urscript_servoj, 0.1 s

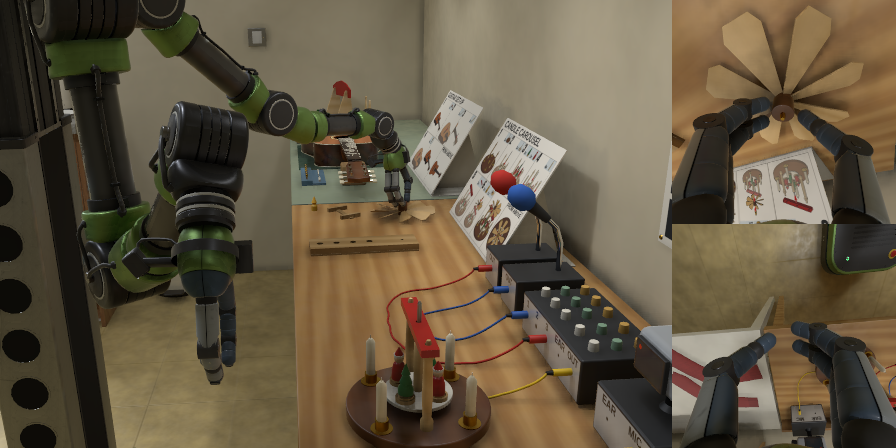R joints 54 1 135 -22 -101 -156, 263 -540 213, 0 0 -100, 0 100 0, 16, tips 0 -17 146, 12 16 146, -12 16 147. L joints 36 42 43 -3 -43 -156, 656 615 44, 17 -13 -98, 59 81 0, 30, tips 0 24 145, 12 -23 146, -12 -23 146. Torso joints 626. Base. Camera 353 -1191 576, 6 95 -31, 100 -7 -2
servoj([0.9438, 0.0198, 2.3645, -0.3909, -1.7713, -2.7184]) # right
rq_move(222) # right
set_thumb([0.000, -0.017, 0.146]) # right
set_index([0.012, 0.016, 0.146]) # right
set_middle([-0.012, 0.016, 0.147]) # right
servoj([0.6351, 0.7250, 0.7540, -0.0570, -0.7583, -2.7314]) # left
rq_move(194) # left
set_thumb([0.000, 0.024, 0.145]) # left
set_index([0.012, -0.023, 0.146]) # left
set_middle([-0.012, -0.023, 0.146]) # left
set_torso([0.626])
set_base([0.000, 0.000, 0.0000])

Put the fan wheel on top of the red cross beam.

set_thumb([0.000, -0.018, 0.146]) # right
set_index([0.012, 0.017, 0.147]) # right
set_middle([-0.012, 0.016, 0.146]) # right
servoj([0.6348, 0.7313, 0.7201, -0.0598, -0.7292, -2.7280]) # left
rq_move(196) # left
set_thumb([0.000, 0.024, 0.146]) # left
set_index([0.012, -0.022, 0.146]) # left
set_middle([-0.012, -0.022, 0.146]) # left
set_base([0.000, 0.000, 0.0001])
